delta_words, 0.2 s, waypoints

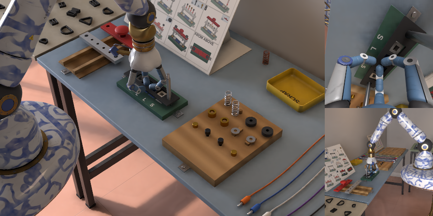R -86 954 1134, 0 100 0, 75 0 66, 12, tips 0 -15 132, 10 8 133, -10 8 132. Base. Camera 988, -3 67 74, 100 5 0

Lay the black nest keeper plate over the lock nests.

R right 1 away 1 open 3t500499500i501501500m499501500 B500500500
